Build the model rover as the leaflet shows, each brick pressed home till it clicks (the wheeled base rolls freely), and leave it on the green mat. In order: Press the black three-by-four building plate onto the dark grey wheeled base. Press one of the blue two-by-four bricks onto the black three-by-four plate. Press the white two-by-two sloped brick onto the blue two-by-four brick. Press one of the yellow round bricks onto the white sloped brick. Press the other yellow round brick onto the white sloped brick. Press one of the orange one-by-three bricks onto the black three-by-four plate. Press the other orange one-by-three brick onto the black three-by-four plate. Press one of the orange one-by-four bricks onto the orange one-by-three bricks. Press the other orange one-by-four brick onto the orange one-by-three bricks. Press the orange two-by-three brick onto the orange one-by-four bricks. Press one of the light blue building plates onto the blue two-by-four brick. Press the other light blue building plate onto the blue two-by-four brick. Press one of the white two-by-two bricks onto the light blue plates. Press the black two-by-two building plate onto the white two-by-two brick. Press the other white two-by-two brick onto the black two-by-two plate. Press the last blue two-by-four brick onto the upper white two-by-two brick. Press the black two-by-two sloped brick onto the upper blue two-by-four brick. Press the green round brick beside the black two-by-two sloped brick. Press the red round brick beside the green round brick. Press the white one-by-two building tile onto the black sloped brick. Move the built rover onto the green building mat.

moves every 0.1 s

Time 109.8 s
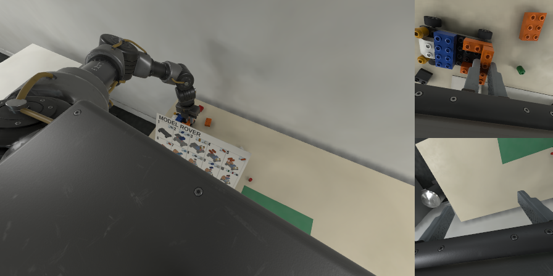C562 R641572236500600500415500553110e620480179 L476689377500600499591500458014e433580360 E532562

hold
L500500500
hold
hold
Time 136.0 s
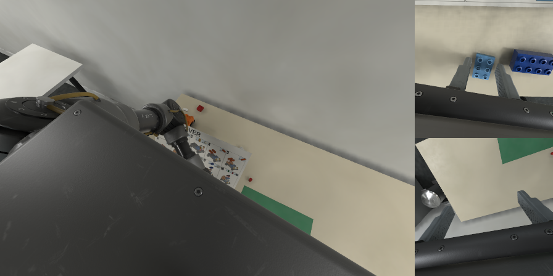C562 R641572236500600500415500553110e620480179 L481704273500600500578500437041e464617333 E532562

L501499500500500500469
hold
hold
hold
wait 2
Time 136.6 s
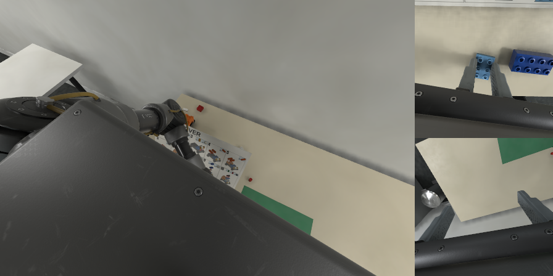C562 R641572236500600500415500553110e620480179 L481704273500600500578500437024e465617333 E532562

L500495500
L498489502
L486484511
L470484521500499500500e461489521
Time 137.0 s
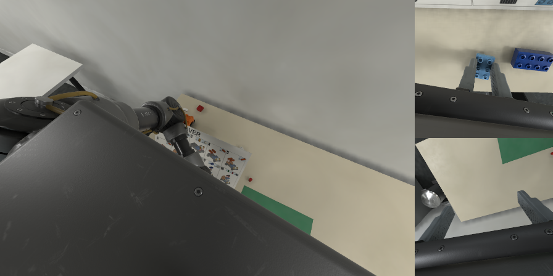C562 R641572236500600500415500553110e619480179 L478699276500600500578500437024e464616335 E532562

L456486532500498500500e430482527
L448488538500497500500e410472528
L445489540500497500500e398462522
L444488540500497500500e389457509
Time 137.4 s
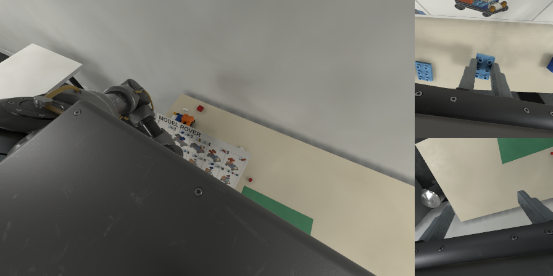C562 R641572235500600500415500553110e620480179 L459695289499600500580501440024e434607345 E532562

L444488540500497499500e393451498
L445488540500497499500
L447488541500497499500
L447488542500497499500
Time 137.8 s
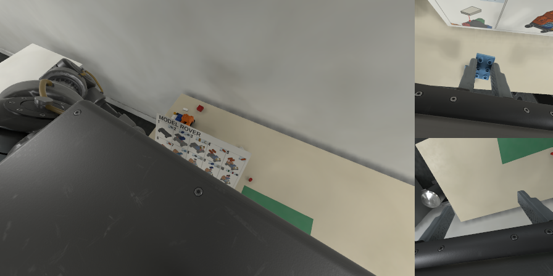C562 R641572236500600500415500553110e620480179 L438690305500600500583500444024e398587344 E532562

L448489545500497499500
L449490547500497500500
L454489551
L459489554500498500500
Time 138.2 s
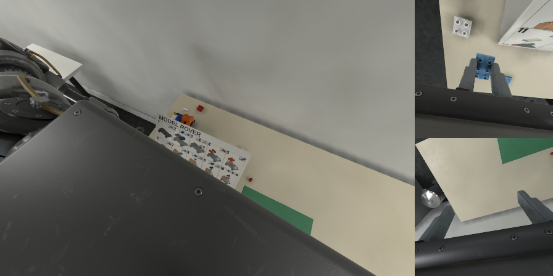C562 R641572236500600500415500553110e620480179 L419686324500600500584500446024e380569337 E532562

L469489559500497500500
L480490562500497501500
L498491564500497501500
L515491564500497501500e519500520
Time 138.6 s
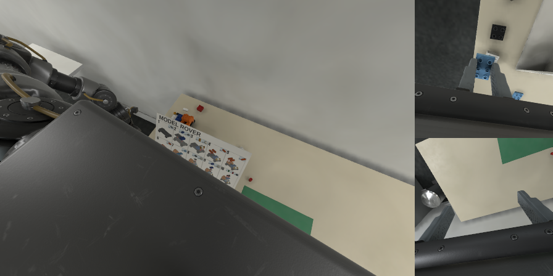C562 R641572236500600500415500553110e620480179 L414682348500600500587499450024e377562336 E532562

L530490561501497500500e528503527
L538489557501497500500e533505529
L545490551500497501500
L550490544500497501500
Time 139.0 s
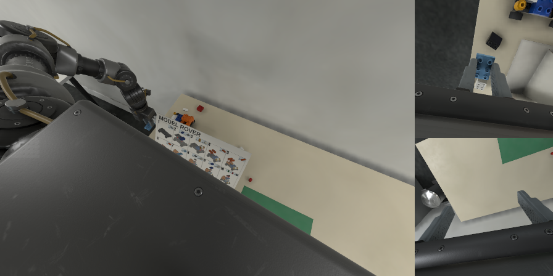C562 R641572236500600500415500553110e620480179 L428679369500600500589500454024e389564346 E532562

L557490535500497500500
L561491528500497500500
L562500522
L556511518501498501500
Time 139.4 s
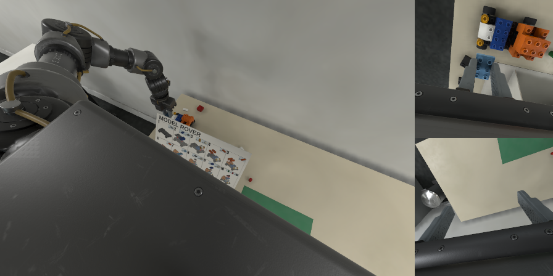C562 R641572236500600500415500553110e620480179 L451677379500600500590500456024e407568356 E532562

L536525510
L515533504
L501529500
L498517500500500499500
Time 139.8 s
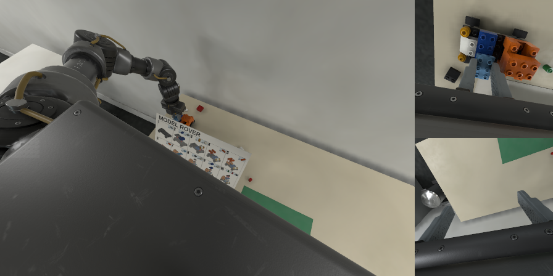C562 R641572235500600500415500553110e620480179 L458688381499600500591501457024e419576358 E532562

L498507500
hold
hold
hold
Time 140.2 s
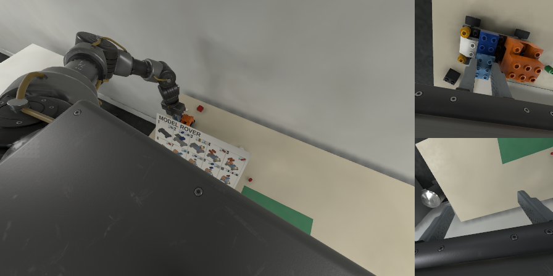C562 R641572236500600500415500553110e620480179 L457689381500600500591500458024e419577358 E532562

hold
L500501500
L500502500
L500502500
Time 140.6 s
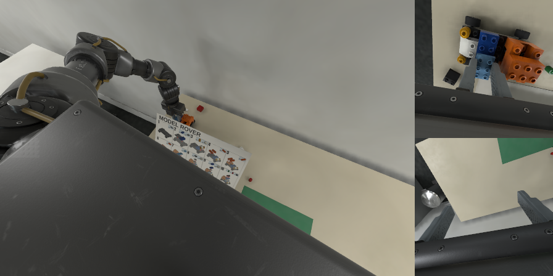C562 R641572236500600500415500553110e620480179 L458689381500600500591500458024e420577358 E532562

L500502500500499500500
L500501500
hold
hold
L500502500
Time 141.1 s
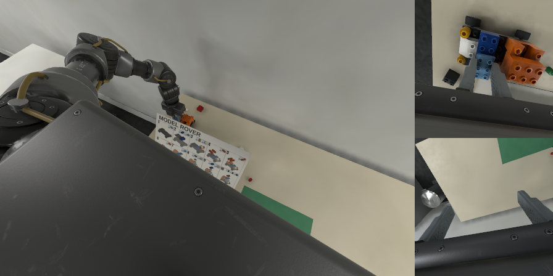C562 R641572236500600500415500553110e620480179 L457690381500600500591500458024e420578358 E532562

L499503500
L499504499
hold
L499502498
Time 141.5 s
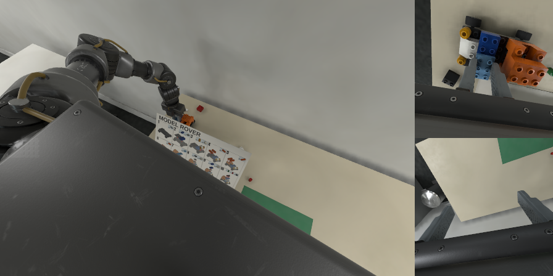C562 R641572236500600500415500553110e620480179 L457691381500600500591500458024e420578358 E532562

L499502498
L499504499
L499506500
L499508500
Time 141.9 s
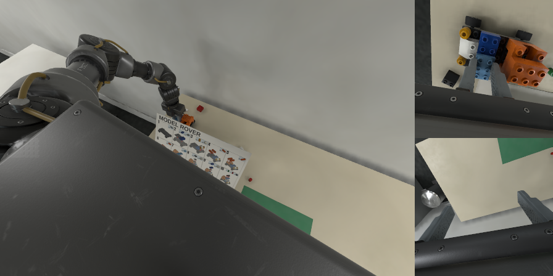C562 R641572236500600500415500553110e620480180 L457691382500600500591500458024e420578358 E532562

L500509500e506503501
hold
hold
hold
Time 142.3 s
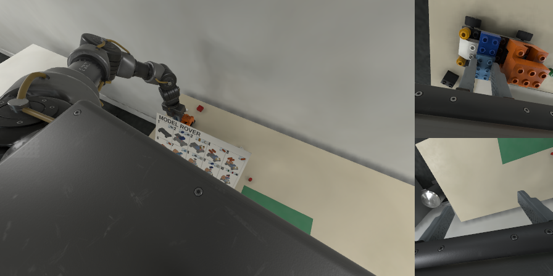C562 R641572236500600500415500553110e620480180 L457692382500600500591500458024e421578359 E532562

hold
hold
hold
hold
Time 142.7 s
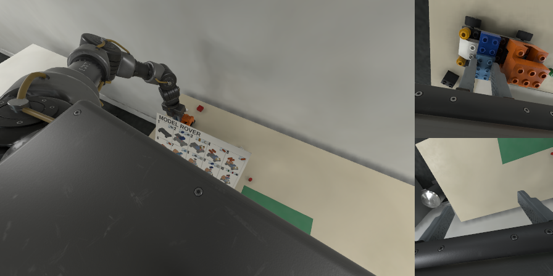C562 R641572236500600500415500553110e620480180 L457691382500600500591500458024e421578359 E532562

L499504500
L500501501500500500500
hold
L500501501500500500515
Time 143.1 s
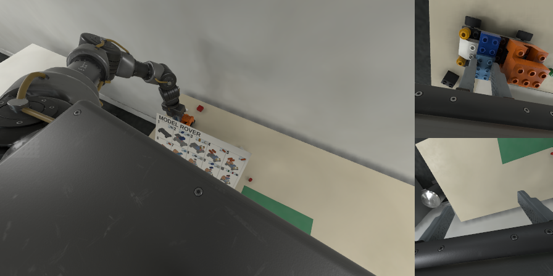C562 R641572236500600500415500553110e620480179 L457691381500600500591500458024e421578358 E532562

L500501500500500500507
hold
hold
L500498501
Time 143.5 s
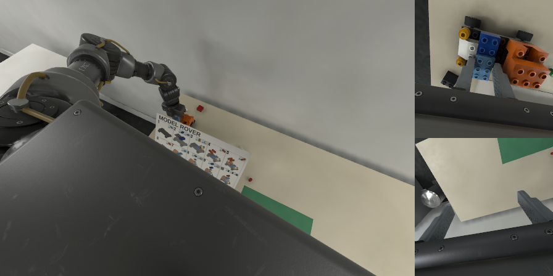C562 R641572235500600500415500553110e620480179 L457692381500600500591500458031e421578358 E532562

L500491500
L500481500
L500469500
L496463501
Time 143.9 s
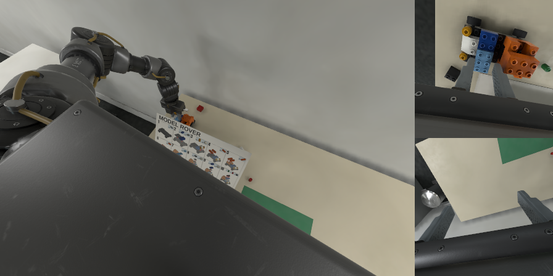C562 R641572236500600500415500553110e620480179 L457683381500600500591500458031e418574359 E532562

L477466506500501500500
L456477510500502500510
L439492511499502500500
L435504508499502500500
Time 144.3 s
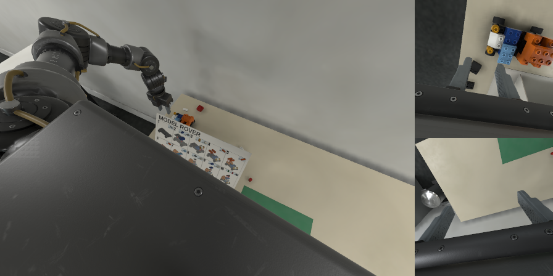C562 R641572236500600500415500553110e620480179 L441676385500600500590500456041e406567356 E532562

L434510502500503500500
L435511494
L440511481500503500500
L446511468
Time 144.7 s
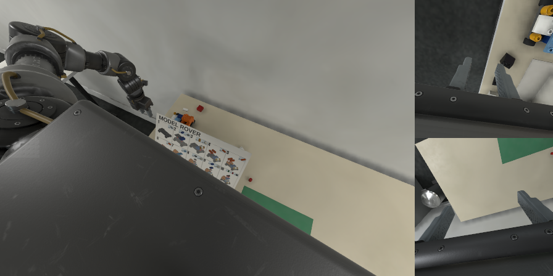C562 R641572235500600500415500553110e620480179 L417680381500600500588500453041e393566348 E532562

L458512454500503500500e467491476
L469512444
L484511439500503500500
L495510437500502500500
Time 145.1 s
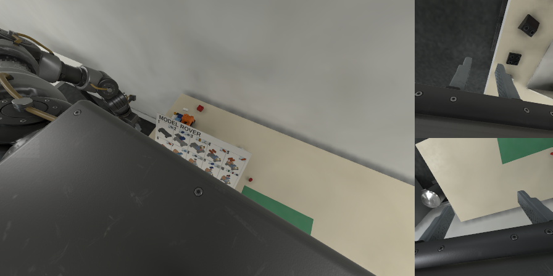C562 R641572236500600500415500553110e620480179 L406684360500600500587500450041e381563339 E532562

L504510435500503500500
L508510436
L513511435500503499500
L515512435
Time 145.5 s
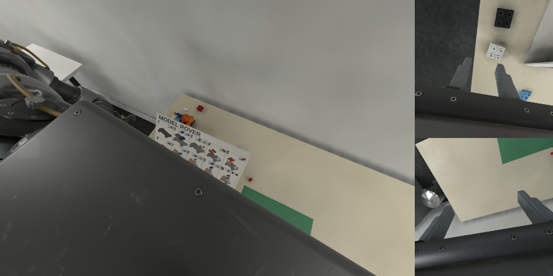C562 R641572236500600500415500553110e620480179 L409689335500600500585500447041e377564335 E532562

L519512437500503500500
L521512437500503500500
L523511439500503500500
L522511439
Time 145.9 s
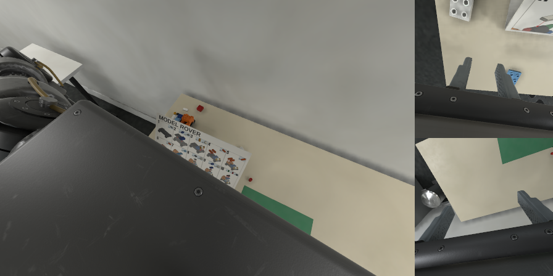C562 R641572236500600500415500553110e620480179 L417693311500600500583501444041e380573335 E532562

L522510444499502499500
L520509450499502499500
L516510461500502500500
L512511471
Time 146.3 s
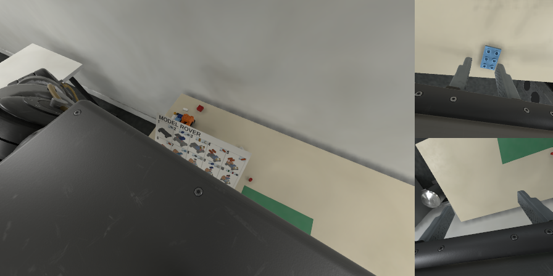C562 R641572236500600500415500553110e620480179 L424697293500600500582500442041e385586333 E532562

L506508485
hold
hold
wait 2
L500505501
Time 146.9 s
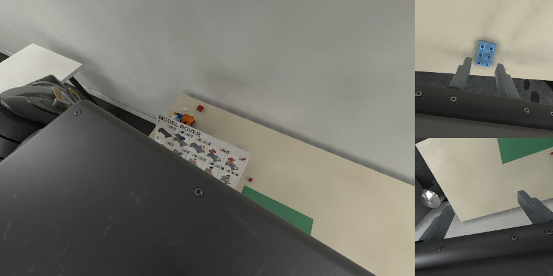C562 R641572236500600500415500553110e620480179 L425698291500600500582500442041e387590332 E532562

L501510502
L501512502
L500511501
L500508500
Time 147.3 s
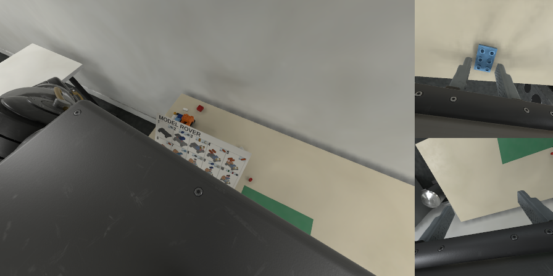C562 R641572235500600500415500553110e620480179 L426702291500600500582500442041e388592332 E532562

L499506500
hold
hold
hold
L500500500500501500469
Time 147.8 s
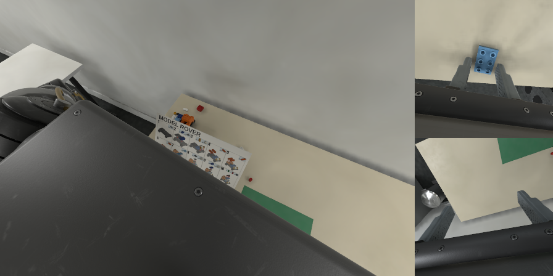C562 R641572236500600500415500553110e620480179 L425704291500600500582500442041e389593331 E532562

hold
hold
hold
hold
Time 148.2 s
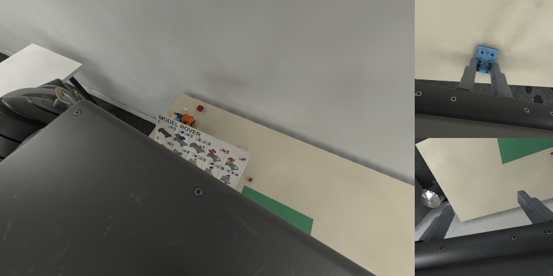C562 R641572236500600500415500553110e620480179 L425704291500600500581500441024e389593332 E532562

hold
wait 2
L500494500
L499488502
L491484515500499500500
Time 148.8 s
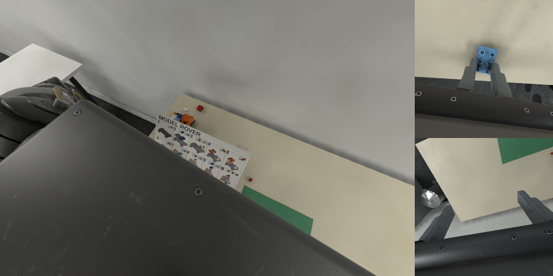C562 R641572236500600500415500553110e620480179 L425701292500600500581500441024e388592332 E532562

L481483531500498500500
L472484547500497500500
L468485556500497500500
L469486561500497500500
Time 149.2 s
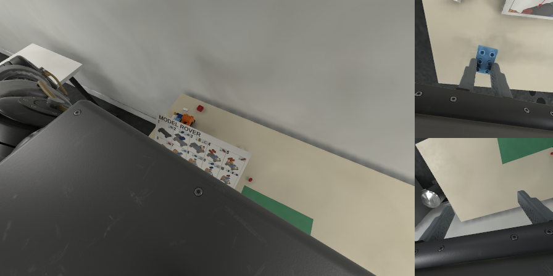C562 R641572236500600500415500553110e620480179 L415695310500600500583500444024e380577333 E532562

L473485564500497500500
L483485565500497500500
L494485566500497500500
L507486566500497500500
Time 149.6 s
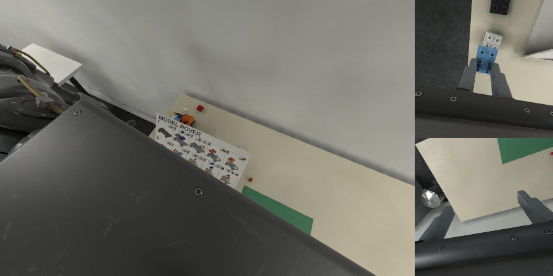C562 R641572236500600500415500553110e620480179 L409689335501600500585499448024e376566333 E532562

L516486566500497501500e516497518
L525486565500497501500
L532485562
L537486558500498500500
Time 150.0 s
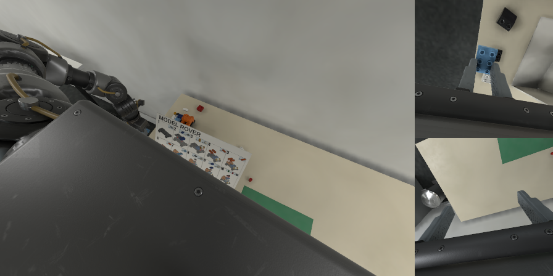C562 R641572235500600500415500553110e620480179 L419684359500600500587500451024e383565340 E532562

L542485554500497500500
L548485550500497500500
L553485543500497501500e544504529
L558485538500497501500
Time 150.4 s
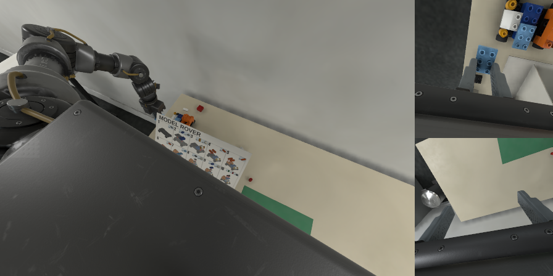C562 R641572235500600500415500553110e620480179 L438678378500600500589499454024e398568351 E532562

L560487533500497501500
L560497529500497500500
L554511524
L535526515501499500500
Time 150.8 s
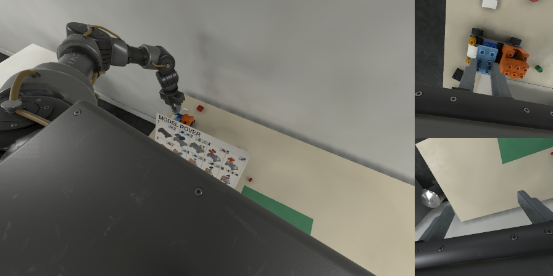C562 R641572236500600500415500553110e619480179 L460679389500600499590499457024e418571360 E532562

L515534507
L501529501
L498518499
L499507499
